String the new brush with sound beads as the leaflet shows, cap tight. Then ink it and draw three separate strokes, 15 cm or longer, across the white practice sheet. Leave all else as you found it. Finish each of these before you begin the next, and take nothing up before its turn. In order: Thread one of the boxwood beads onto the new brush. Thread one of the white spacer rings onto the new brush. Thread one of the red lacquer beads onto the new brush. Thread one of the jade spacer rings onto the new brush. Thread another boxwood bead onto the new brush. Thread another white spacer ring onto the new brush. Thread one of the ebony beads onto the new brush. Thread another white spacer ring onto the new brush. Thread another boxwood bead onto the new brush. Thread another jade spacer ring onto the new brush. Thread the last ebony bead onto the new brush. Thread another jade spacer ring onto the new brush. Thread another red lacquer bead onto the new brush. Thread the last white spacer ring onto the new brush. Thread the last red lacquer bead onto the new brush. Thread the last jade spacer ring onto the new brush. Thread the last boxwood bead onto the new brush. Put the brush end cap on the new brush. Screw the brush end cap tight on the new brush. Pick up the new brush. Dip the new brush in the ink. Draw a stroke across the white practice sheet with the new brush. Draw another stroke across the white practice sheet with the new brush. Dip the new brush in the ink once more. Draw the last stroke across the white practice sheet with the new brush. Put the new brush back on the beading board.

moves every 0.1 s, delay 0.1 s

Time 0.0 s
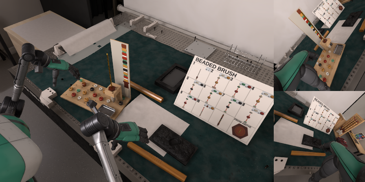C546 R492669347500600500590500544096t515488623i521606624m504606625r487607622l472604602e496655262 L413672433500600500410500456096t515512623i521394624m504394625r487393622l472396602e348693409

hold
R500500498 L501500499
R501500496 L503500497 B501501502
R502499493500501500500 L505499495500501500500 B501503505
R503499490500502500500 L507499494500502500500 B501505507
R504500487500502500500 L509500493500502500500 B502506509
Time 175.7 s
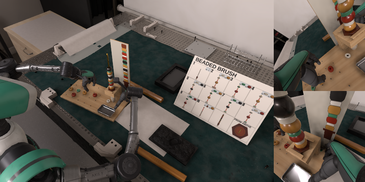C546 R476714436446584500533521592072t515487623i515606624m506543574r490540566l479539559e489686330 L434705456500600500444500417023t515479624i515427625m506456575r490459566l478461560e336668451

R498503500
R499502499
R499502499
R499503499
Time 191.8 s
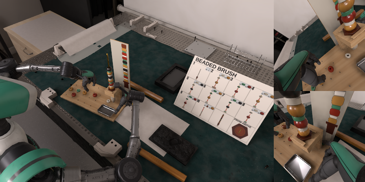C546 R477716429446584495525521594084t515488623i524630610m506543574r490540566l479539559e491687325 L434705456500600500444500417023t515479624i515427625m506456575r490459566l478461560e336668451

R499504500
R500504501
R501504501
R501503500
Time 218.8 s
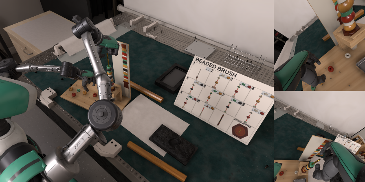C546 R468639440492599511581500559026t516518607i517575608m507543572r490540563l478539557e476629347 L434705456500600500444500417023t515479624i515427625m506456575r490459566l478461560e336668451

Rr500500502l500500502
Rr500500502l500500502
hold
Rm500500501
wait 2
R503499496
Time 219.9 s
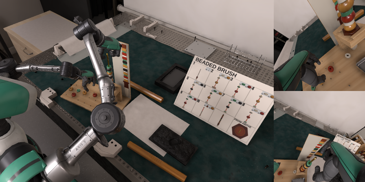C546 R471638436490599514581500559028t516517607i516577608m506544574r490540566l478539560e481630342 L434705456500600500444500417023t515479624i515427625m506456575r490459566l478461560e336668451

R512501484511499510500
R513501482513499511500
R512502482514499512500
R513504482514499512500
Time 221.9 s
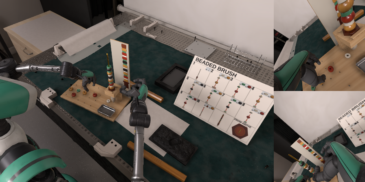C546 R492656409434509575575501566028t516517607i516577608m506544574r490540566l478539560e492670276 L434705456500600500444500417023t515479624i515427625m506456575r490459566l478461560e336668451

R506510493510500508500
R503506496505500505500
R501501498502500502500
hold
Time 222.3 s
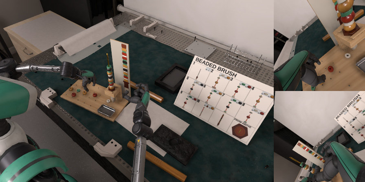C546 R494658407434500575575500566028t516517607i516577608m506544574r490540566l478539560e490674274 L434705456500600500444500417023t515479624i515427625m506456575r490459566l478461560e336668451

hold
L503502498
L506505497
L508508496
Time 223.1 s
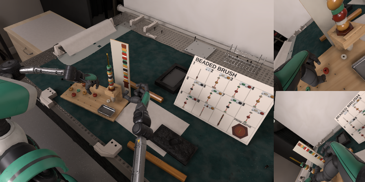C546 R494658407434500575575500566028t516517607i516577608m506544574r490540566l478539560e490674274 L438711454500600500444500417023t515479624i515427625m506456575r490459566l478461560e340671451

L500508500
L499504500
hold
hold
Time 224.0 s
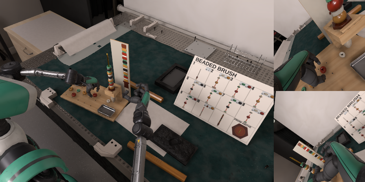C546 R494658407434500575575500566028t516517607i516577608m506544574r490540566l478539560e490674274 L438716454500600500444500417023t515479624i515427625m506456575r490459566l478461560e340673450

L500508500
L500505500
L501502500
hold
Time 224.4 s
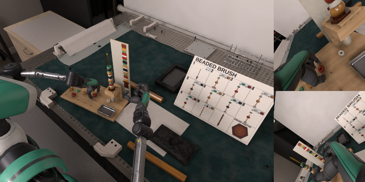C546 R494658407434500575575500566028t516517607i516577608m506544574r490540566l478539560e490674274 L438719454500600500444500417023t515479624i515427625m506456575r490459566l478461560e339674450

L500500500
hold
Lt500497500i500502500
Lt500495500i500504500
hold
Lt500496500i500504500
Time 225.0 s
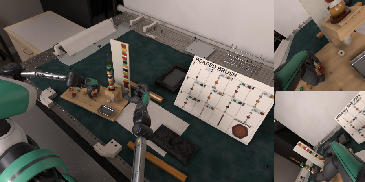C546 R494658407434500575575500566028t516517607i516577608m506544574r490540566l478539560e490674274 L438719454500600500444500417017t515475624i516430625m506456575r490459566l478461560e339674450

Lt500496500i500504500
hold
Lt500496500i500504500
Lt500499500i500501500
Lt500495499i500505499m500500498r500500499l501500499
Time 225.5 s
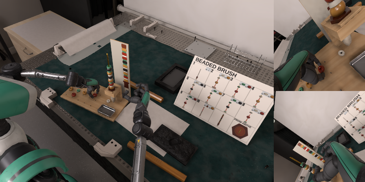C546 R494658407434500575575500566028t516517607i516577608m506544574r490540566l478539560e490674274 L438719454500600500444500417012t515472624i515433625m506456574r490459566l479461560e339674450

Lt501491497i501509497m500500497r500500497l501500497
Lt500490497i501511497m500500497
Lt500489497i501511497m500500497r500500497l501500497
Lm500500497r500500497l501500497
Lt501489497m500500497
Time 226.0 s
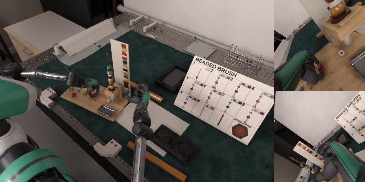C546 R494658407434500575575500566028t516517607i516577608m506544574r490540566l478539560e490674274 L438719454500600500444500417011t515471624i515435625m507456570r490460562l479461556e339674450

Lm500500497r500500497l500500498
hold
Lm500500497r500499497l500500498
hold
Lm500500497r500499498l500499498
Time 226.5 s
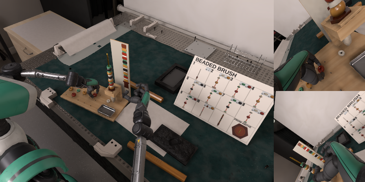C546 R494658407434500575575500566028t516517607i516577608m506544574r490540566l478539560e490674274 L438719454500600500444500417011t515471624i515434625m507456565r490459558l479461553e339674450

L500499500
L500495500
L499491500m500499499r500499499l500499499
L499484499
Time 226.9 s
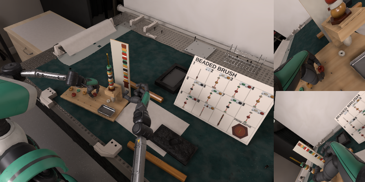C546 R494658407434500575575500566028t516517607i516577608m506544574r490540566l478539560e490674274 L438717454500600500444500417011t515471624i515434625m507456564r490458557l479459551e339674450

L500478499
L501470500e503486503
L502464499500502500500
L503458499500503500500
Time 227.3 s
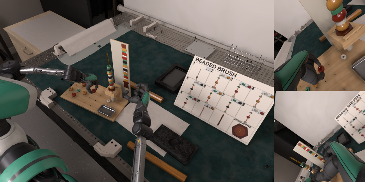C546 R494658407434500575575500566028t516517607i516577608m506544574r490540566l478539560e490674274 L438706454500600500444500417011t515471624i515434625m507455563r490458556l478459551e340669451

L504453498500504500500
L506451497500504500500
L508450495500504500500e514479500
L509449493500504500500e517477499
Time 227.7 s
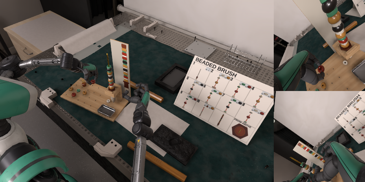C546 R494658407434500575575500566028t516517607i516577608m506544574r490540566l478539560e490674274 L441683452501600500439501421011t515471624i515434625m507455563r490458556l478459551e345662452

R500500500 L509447492500505500500e518476498
L508448491500505501500e519477497
L508447492500505500500e520475496
L508448492500504500500e519475494
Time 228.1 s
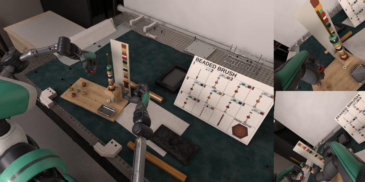C546 R494658408434500575575500566028t516517607i516577608m506544574r490540566l478539560e490674274 L444662449500600500433500426011t515471624i515434625m507455563r490458556l478459551e352652450

L508450491500504500500
L508448491500505500500
L508452492500505500500
L509450493500504500500
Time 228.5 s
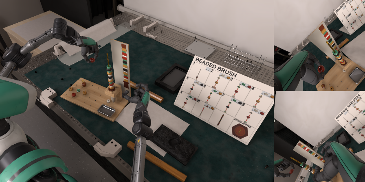C546 R494658407434500575575500566028t516517607i516577608m506544574r490540566l478539560e490674274 L448641445500600500428500430011t515471624i515434625m507455563r490458556l478459551e361642446

L511453493500504500500
L520465491500504500500
L529480490500503499500
L531494492501502499500
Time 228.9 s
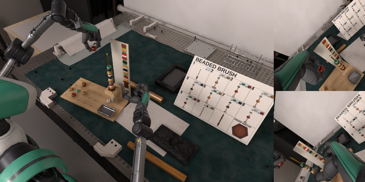C546 R494658407434500575575500566028t516517607i516577608m506544574r490540566l478539560e490674274 L457628442500600499425499434011t515471624i515434625m507455563r490458556l478459551e371632439

L528502496e518494488
L523505497e514496490
L518503496
L511501496
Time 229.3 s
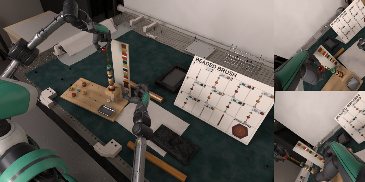C546 R494658408434500575575500566028t516517607i516577608m506544574r490540566l478539560e490675274 L465630440500600500425500434011t515471624i515434625m507455563r490458556l478459551e378631434

L506500497
hold
hold
hold
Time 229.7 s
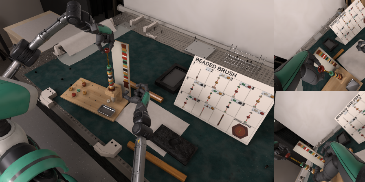C546 R494658407434500575575500566028t516517607i516577608m506544574r490540566l478539560e490674274 L467630440500600500425500434011t515471624i515434625m507455563r490458556l478459551e379630434

L499501499
L499502498
L499502498
L500503499
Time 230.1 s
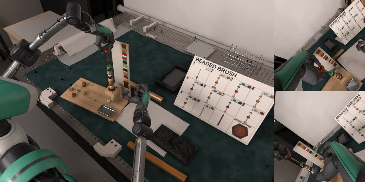C546 R494658407434500575575500566028t516517607i516577608m506544574r490540566l478539560e490674274 L467631439500600500425501434011t515471624i515434625m507455563r490458556l478459551e379631434

L500503499
L500504500
hold
L499502501
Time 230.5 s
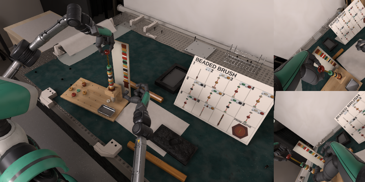C546 R494658407434500575575500566028t516517607i516577608m506544574r490540566l478539560e490675274 L467632439500600500425500434011t515471624i515434625m507455563r490458556l478459551e379632435

L499503500
L499504499
L500504499
L500504499
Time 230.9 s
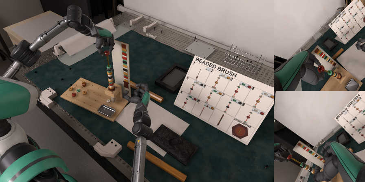C546 R494658408434500575575500566028t516517607i516577608m506544574r490540566l478539560e490674274 L467634439500600500425501434011t515471624i515434625m507455563r490458556l478459551e378633436

L500505499
L500505499
L500505499
L500504500
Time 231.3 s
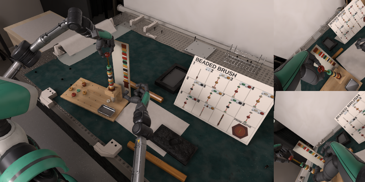C546 R494658408434500575575500566028t516517607i516577608m506544574r490540566l478539560e490674274 L467636439500600500425501434011t515471624i515434625m507455563r490458556l478459551e378634436

hold
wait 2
Lt501495499i501506499
Lt500499500i500501500
L500500500t500501500i500499500
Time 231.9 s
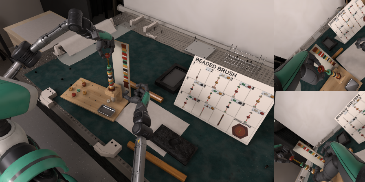C546 R494658407434500575575500566028t516517607i516577608m506544574r490540566l478539560e490674274 L467637439500600500425500434011t515471624i515434625m507455563r490458556l478459551e378634437

Lt500502500i500499500
Lt500502500i500498500
Lt500503500i500497500
Lt500505500i500495500m500501504r500501502l500500502
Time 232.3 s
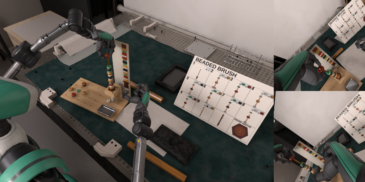C546 R494658407434500575575500566028t516517607i516577608m506544574r490540566l478539560e490674274 L467637439500600500425500434016t515474624i515431625m507455563r490458556l478459551e378635437

Lt500505500m500501507r500502506l500501503
Lm500501507l501502506
Lt500502500m500500506l500501504
Lm500500504r500500502
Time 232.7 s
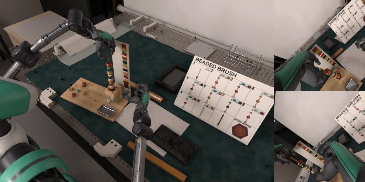C546 R494658407434500575575500566028t516517607i516577608m506544574r490540566l478539560e490674274 L467637439500600500425500434022t515479624i515427625m507457571r490460562l479461556e378635437

Lr500500502l500500502
Lr500500502l501501503
Lm499500501r500500502
Lr500500502
L497499501t500506500i500494500
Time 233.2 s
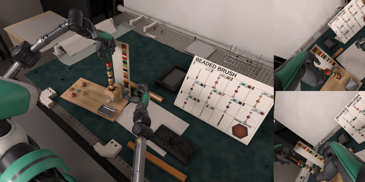C546 R494658407434500575575500566028t516517607i516577608m506544574r490540566l478539560e490674274 L467637439500600500425500434023t514479624i515427625m506457574r490460566l479461559e378635437

L492499503t500512500i500489500
L484499506t501516500i500484500
L475499509t501518500i500483500
L467504511499501501500t500518500i500483500
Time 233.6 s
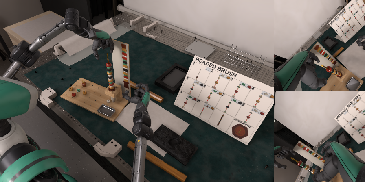C546 R494658407434500575575500566028t516517607i516577608m506544574r490540566l478539560e490675274 L461637441500600501425501434047t515496624i515410626m506457574r490460566l479461559e373636440

L461513511497502503500t500517499i500485498e467512518
L463527506497502504500
L471540498497502504500
L479548491497502505500
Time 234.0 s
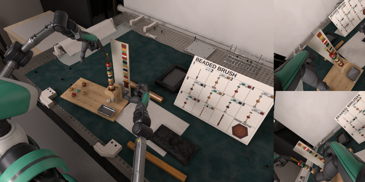C546 R493658408434500575575500566028t516517607i516577608m506544574r490540566l478539560e490675274 L447647444497600497423496436071t515512623i515395624m506457574r490460566l479461559e360644447

L482551487496503505500
L483551486496503505500
L483551487496502504500e478523506
L484550487496502504500e479520504
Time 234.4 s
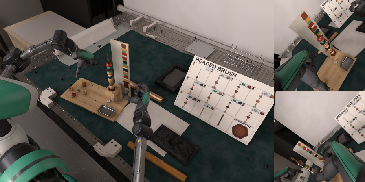C546 R494658407434500575575500566028t516517607i516577608m506544574r490540566l478539560e490675274 L439668438490599493421488439072t515512623i515395624m506457574r490460566l479461559e351655451

L485550487496503504500
L489550489497503504500
L493551491497502504500
L498551494497502504500
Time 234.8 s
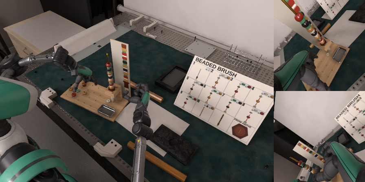C546 R494658407434500575575500566028t516517607i516577608m506544574r490540566l478539560e490675274 L434689434485598489420481443072t515512623i515395624m506457574r490460566l479461559e345664452

L503550496497502504500
L507544497498502503500e503515498
L507537497e503512498
L505528497e502509498
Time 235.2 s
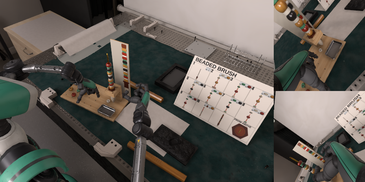C546 R494658408434500575575500566028t516517607i516577608m506544574r490540566l478539560e490674274 L436707432480597486420476445072t515512623i515395624m506457574r490460566l479461559e346670451

L503520497
L503510498
L501504499
hold
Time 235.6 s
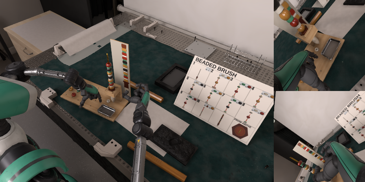C546 R494658408434500575575500566028t516517607i516577608m506544574r490540566l478539560e490674274 L437713431480597487420476445072t515512623i515395624m506457574r490460566l479461559e346673451

hold
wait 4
Li507491497
Li508487495
L500500500i508491496
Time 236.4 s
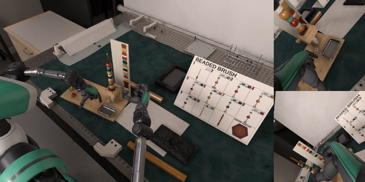C546 R494658407434500575575500566028t516517607i516577608m506544574r490540566l478539560e490674274 L437713431480597487420476445074t515512623i519389622m506457574r490460566l479461559e346673451

Li504493496
Li502492495
Li501489493
Li501489492
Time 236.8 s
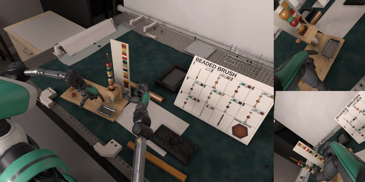C546 R494658407434500575575500566028t516517607i516577608m506544574r490540566l478539560e490674274 L437713431480597487420476445080t515512623i524378616m506457574r490460566l479461559e346673451

Li501490492
Li501490491
Li501490490
Li501491490
